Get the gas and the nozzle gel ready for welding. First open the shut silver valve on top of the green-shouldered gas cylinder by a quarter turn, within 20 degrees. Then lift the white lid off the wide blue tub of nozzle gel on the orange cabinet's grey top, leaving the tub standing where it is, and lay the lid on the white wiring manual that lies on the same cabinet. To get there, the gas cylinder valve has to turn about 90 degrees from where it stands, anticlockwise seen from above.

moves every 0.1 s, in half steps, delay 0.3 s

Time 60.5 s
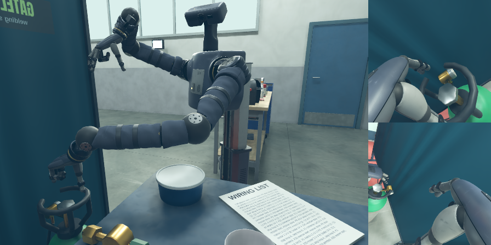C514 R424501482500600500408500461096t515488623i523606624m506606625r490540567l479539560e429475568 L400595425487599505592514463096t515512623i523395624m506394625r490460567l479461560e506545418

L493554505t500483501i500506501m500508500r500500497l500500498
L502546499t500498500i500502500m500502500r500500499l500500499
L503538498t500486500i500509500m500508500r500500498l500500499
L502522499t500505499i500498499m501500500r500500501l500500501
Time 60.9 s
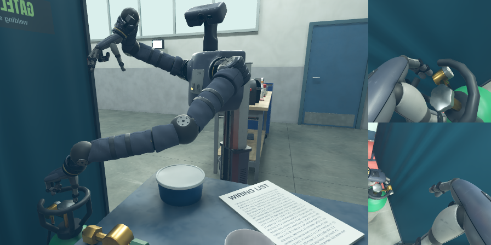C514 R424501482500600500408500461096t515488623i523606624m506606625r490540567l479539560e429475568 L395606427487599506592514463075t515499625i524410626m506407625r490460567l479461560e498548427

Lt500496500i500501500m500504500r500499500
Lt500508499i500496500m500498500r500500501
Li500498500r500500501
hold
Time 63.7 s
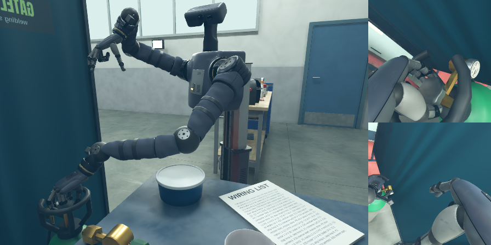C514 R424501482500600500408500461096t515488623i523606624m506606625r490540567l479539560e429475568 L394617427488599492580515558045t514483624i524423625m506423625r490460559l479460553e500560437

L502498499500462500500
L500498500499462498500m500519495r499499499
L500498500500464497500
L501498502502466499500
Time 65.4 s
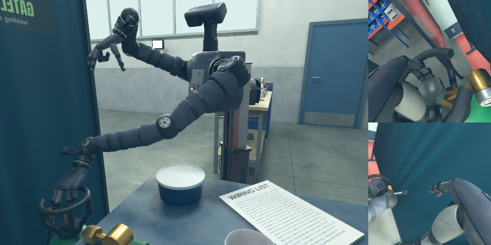C514 R424501482500600500408500461096t515488623i523606624m506606625r490540567l479539560e429475568 L394617427492599486523515596045t515483624i524423625m506423625r490458556l478458551e483554456

L504498502503476515500t507464489i497519496m500519494r500499500
L504498502503484510500
hold
hold
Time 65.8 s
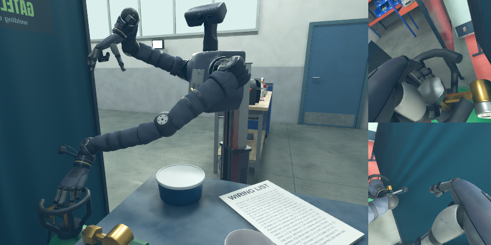C514 R424501482500600500408500461096t515488623i523606624m506606625r490540567l479539560e429475568 L394617427483597485503515599045t514483624i525423625m506423625r490458556l478458551e481552457

L501496502503498500500
hold
Lt508464489l500500499
Rt500508501i500489501m500492500 Lt504481497i498510499m500510498
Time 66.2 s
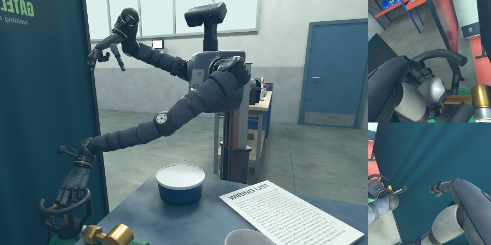C514 R424501482500600500408500461096t515488623i523606624m506606625r490540567l479539560e429475568 L394617427480597484496515599045t515483624i525423626m507423625r490457556l478458551e481552458

Rt500512501i500485501m500488500 Lt499500500i500501500m500501500l500500501
Rt500512501i501487500m500488500 Lt500501500i500499500m500499500l500500501
Rt500505500i501496500m500495500 Lt500502500i500497500m500498500
Rt500505500i500498500m500495500 Lt500503500i500497500m500497500
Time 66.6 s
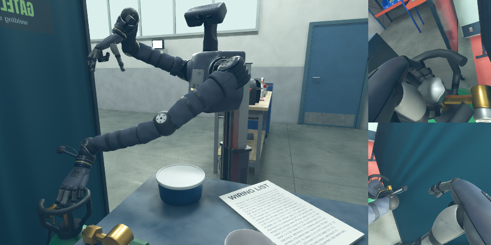C514 R424501482500600500408500461092t515492624i523598626m506602625r490540567l479539560e429475568 L394617427480597485495515599046t515484624i525422626m507422625r490457556l478458551e481551458

Ri500498500m500499500r500500499 L500500500t500508500i500493500m500493500r500501502l501500501
Rt500512501i499493500m500495500r500501498l500500498 Lt500511500i499489500m500487500r500502506l501502505
Rt500504500i500498500m500498500r500500499l500500499 Lt501508500i499493500m500492500r500501504l501501504
Rt500499500i500502500l500500501 Lt501503500m500497500r500503504l501503504
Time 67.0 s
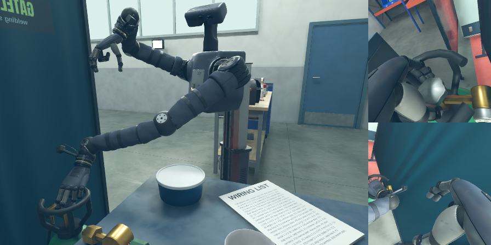C514 R424501482500600500408500461074t515502624i524590625m506592625r490540567l479539560e429475568 L394617427480597485495514599054t514488625i525419626m507419625r490457556l478458552e481551458

Rr500500501l500500501 Lr500502504l501501503
L500484500500502497500r500501504e502494486
L501460502500504493500r500499503
L500432500499508488500l500500502
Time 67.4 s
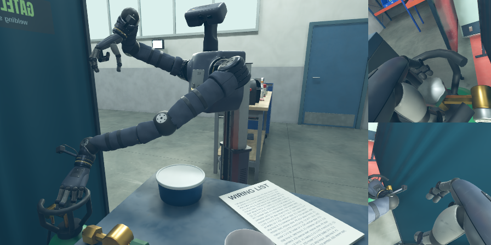C514 R424501482500600500408500461066t515507625i523587625m506590625r490540565l479539559e429475568 L394617427480597485495514599071t515496625i524410626m507410626r490459561l479460556e481551458

L501410502500510486500r500500501
L509398499501512484500l500500501
L523396494503514488500e516482440
L540408484508516494500
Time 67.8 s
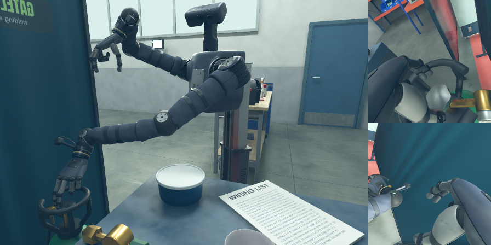C514 R424501482500600500408500461070t515504625i524589625m506590625r490540566l479539560e429475568 L394608427484598486499514599071t515496625i524411626m507410626r490460565l479461559e482550453

L563430475514518502500
L582452466520516510500
L594470463524516517500
L600482461525516521500
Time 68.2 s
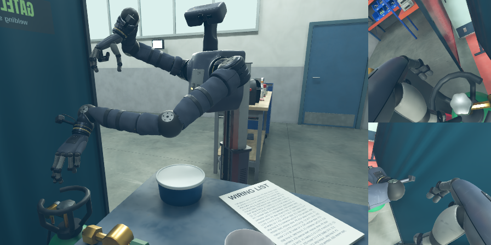C514 R424501482500600500408500461070t515504625i524589625m506590625r490540566l479539560e429475568 L401584425490599491512510599071t515496625i524411626m507410626r490460566l479461560e486547440

L603488461526516523500e640520424
R504506499499500498500 L601490460526516523500
R515524490493498493500 L601490460526514523500
R526548474486496488500 L601490460526514523500
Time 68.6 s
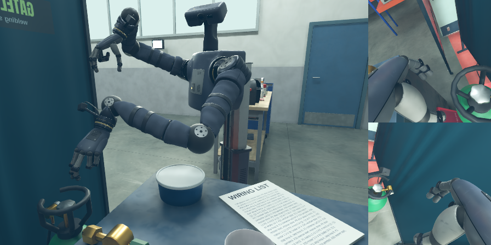C514 R424501482500600500408500461070t515504625i524589625m506590625r490540566l479539560e429475568 L419578419478597507523498597071t515496625i524411626m507410626r490460566l479461560e511554422

R533568464482494481500 L601492460525516524500
R537574462479492478500 L591492462523514523500e654426468
R530560469484494482500 L571492472520512518500e616412474
R521546475488496487500 L554492479515508514500
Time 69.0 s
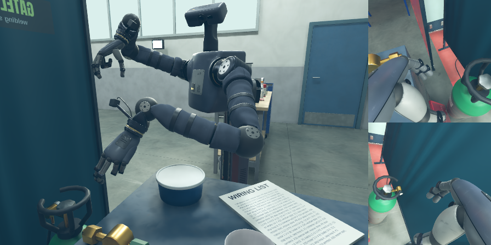C514 R428508478507599493409504459070t515504625i524589625m506590625r490540566l479539560e427479567 L444575410461587531537484591071t515496625i524411626m507410626r490460566l479461560e544553410

R520542476486496488500 L548494481513508511500
R521544478488496487500 L546496482513508511500e561454506
R522544479488496487500 L548494481514508512500e559502527
R527544479486496488500 L555496480514508512500
